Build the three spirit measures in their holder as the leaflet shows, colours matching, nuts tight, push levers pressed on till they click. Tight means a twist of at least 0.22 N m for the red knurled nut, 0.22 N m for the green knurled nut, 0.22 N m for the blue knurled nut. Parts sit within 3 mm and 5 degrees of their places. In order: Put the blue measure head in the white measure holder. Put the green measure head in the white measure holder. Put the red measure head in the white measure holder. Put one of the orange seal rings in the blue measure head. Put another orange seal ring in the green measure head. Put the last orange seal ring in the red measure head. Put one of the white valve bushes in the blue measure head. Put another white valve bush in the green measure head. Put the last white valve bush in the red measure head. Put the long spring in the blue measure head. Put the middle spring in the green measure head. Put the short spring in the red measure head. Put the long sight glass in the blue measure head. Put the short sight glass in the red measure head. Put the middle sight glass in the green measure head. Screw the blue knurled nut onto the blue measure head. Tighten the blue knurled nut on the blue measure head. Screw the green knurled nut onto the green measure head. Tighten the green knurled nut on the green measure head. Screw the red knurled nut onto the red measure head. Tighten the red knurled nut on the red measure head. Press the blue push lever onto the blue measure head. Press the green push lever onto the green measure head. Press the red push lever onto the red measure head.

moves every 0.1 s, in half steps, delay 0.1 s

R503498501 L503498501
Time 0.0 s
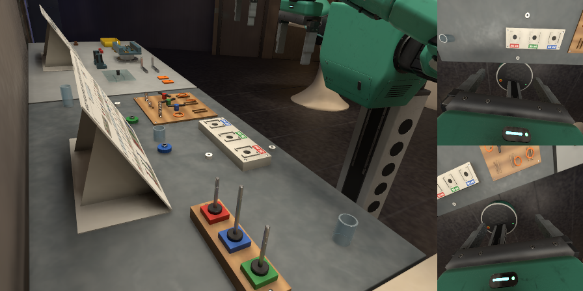C529 R523534546500600500467500594110e559470632 L547541445500600500467500594110e599513374

B504501502
B514503508
B527506516
B538509523
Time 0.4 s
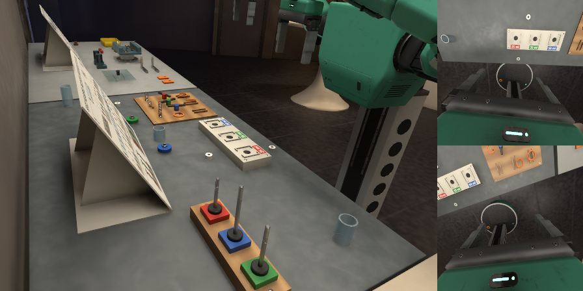C529 R520534543500600500465500594110e555470630 L545540443500600500465500594110e598513372

B547512528
B550513530
B550512530
B544511527
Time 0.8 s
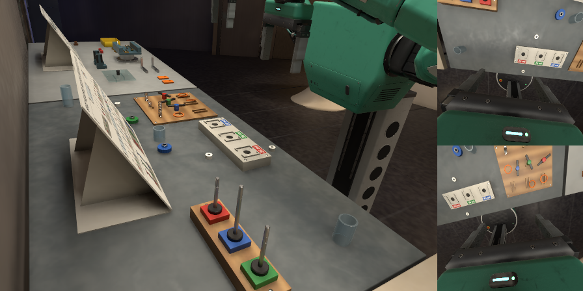C529 R500534520501600500458500591110e531470611 L534542422500600500457500590110e594513358

B535509521
B524506515
B511502507
hold
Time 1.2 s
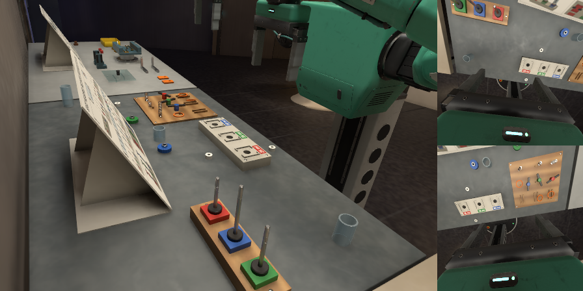C529 R490534504500600500453500588110e513470596 L529542408500600500452500588110e592513347

hold
hold
hold
hold
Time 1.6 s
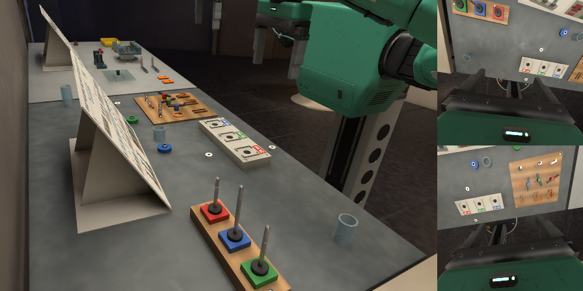C529 R490534505500600500453500588110e512470595 L529541409500600500453500588110e592513346

hold
hold
hold
hold
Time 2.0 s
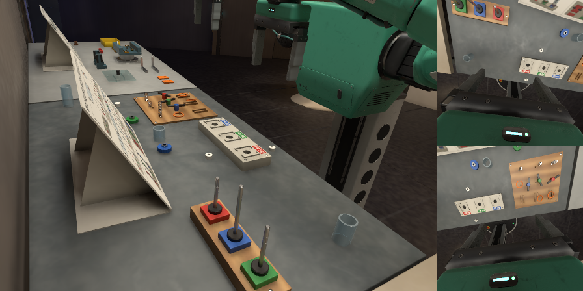C529 R490534505500600500453500588110e512470595 L529541409500600500452500588110e592513346

hold
R496512516500510500460 L497510483500500500460e513498495
R490528534500526500460 L491522461500500500460e527494491
R484548556500552500460 L482534430500500500460e535512484
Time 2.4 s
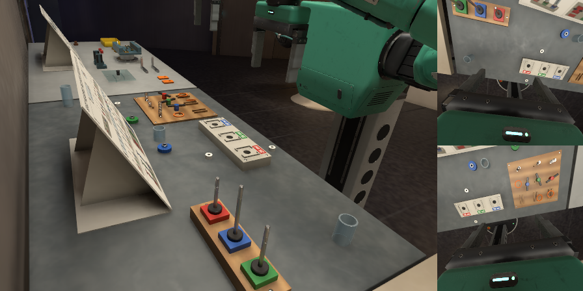C529 R489536507500600500457500590098e512471596 L528543406500600500452500588098e593513346

R479562571500576500473 L474546406500500500460e534534480
R476566573500590500500 L466558392500500500462e530544480
R475564568501592502500 L464562389e528538484
R477568572501594502500 L465566386
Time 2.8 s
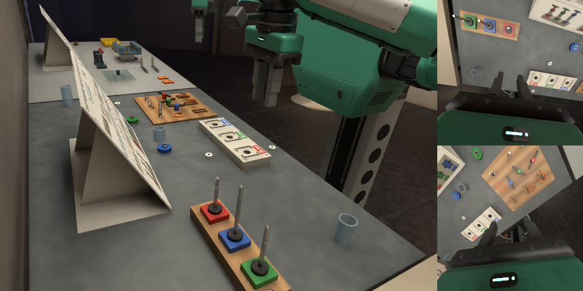C529 R484549521501600500512500599060e515477606 L522553386501600501453500588031e600518342

R480570577500590500500 L467564389
R479570582500574500500 L467558394
R478566580501552502500 L469550404
R481552562501528502500 L477536430
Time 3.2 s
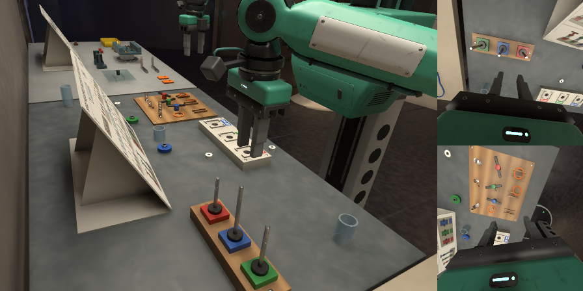C529 R479564537501600499565500576060e520486617 L515566363501600501452500588031e604525340

R488534542 L486524457
R496514521 L495510480
hold
hold
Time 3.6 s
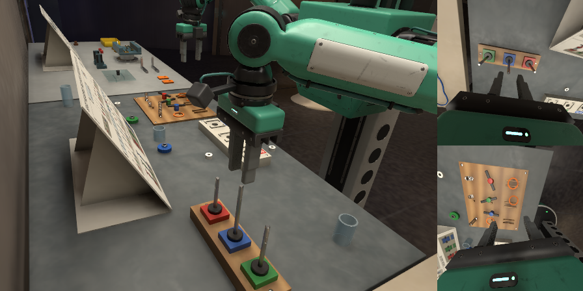C529 R476571544500600499571500570060e522494623 L512571355501600500453500588031e603528340

hold
R501498502
hold
hold
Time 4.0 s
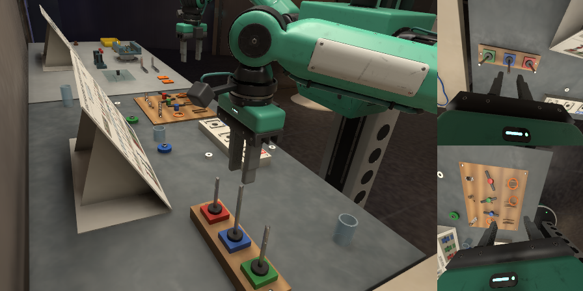C529 R476571544500600500571500570060e522493623 L512571355500600500453500588031e603528340

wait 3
R503496501 L503498501
hold
hold
L503496501
hold
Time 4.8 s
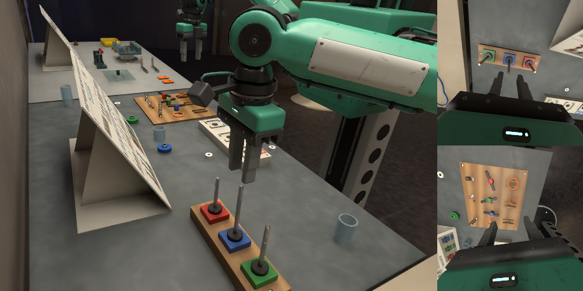C529 R476570544500600500571500570060e522493623 L512571355500600500453500588031e603528340

L503500501
L505514497
L506530494
L507542496
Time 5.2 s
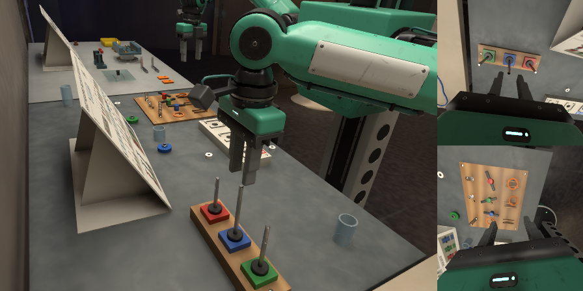C529 R476570544500600500571500570060e522493623 L512573355500600500452500588031e604528340

L504546500499500503500
L503548501
L503548501
L503546501e500512500
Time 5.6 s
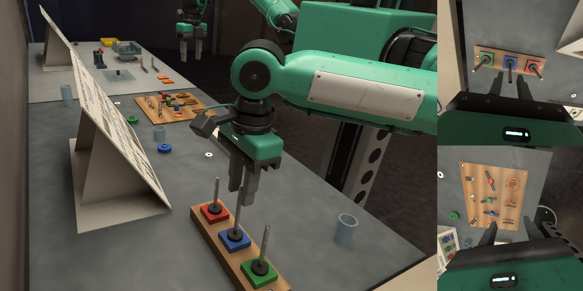C529 R476570544500600500571500570060e522493623 L513583354499600500452500588031e605533339

L502546499
L502538499
L503532501
L503518501
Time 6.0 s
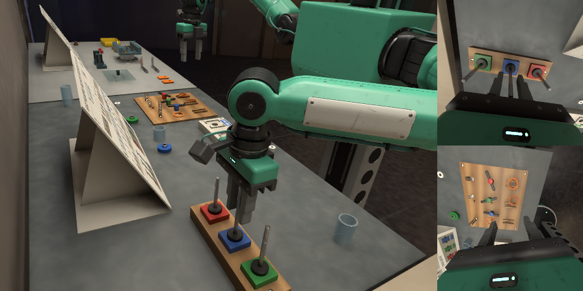C529 R476570544500600500571500570060e522493623 L513592354500600500453500588031e605536339

hold
hold
L501498502500500500483
hold
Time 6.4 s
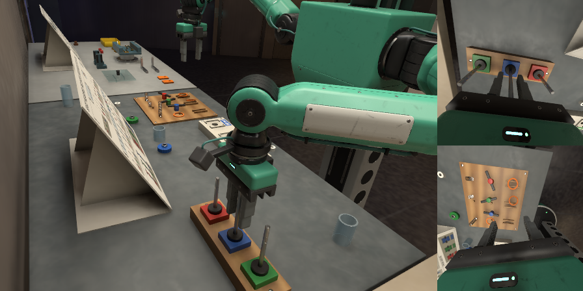C529 R476570544500600500571500570060e522493623 L513594354499600500452500588031e606537339

hold
hold
L503498501500500500486
hold
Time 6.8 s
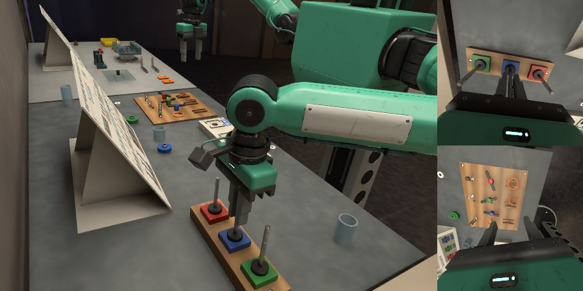C529 R476570544500600500571500570060e522493623 L513594354500600500452500588007e605537339

hold
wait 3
L502478499
L502456499
R504498502 L500430504
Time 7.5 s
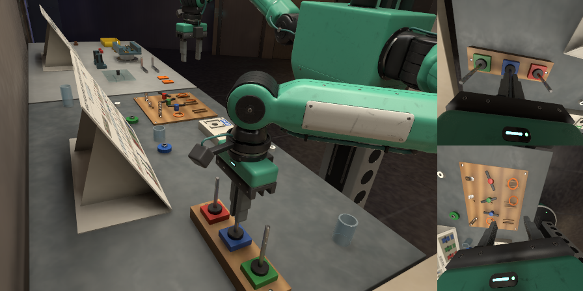C529 R476570544500600500571500570060e522493623 L513591354500600500452500588007e605536339

L501414513
L497416541
L494436576
L493470606e457482514
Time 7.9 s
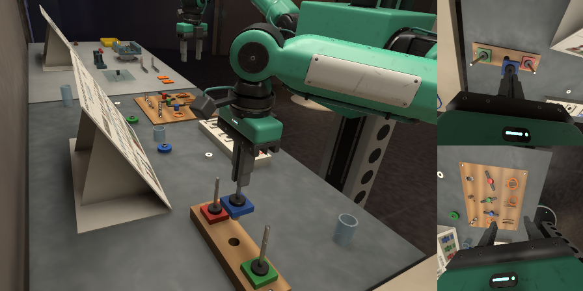C529 R477570544500600500571500570060e522493623 L512575360499600500452500588007e604530340

L491492626e452486517
Re499492494 L492504632
L495504629
L496500630
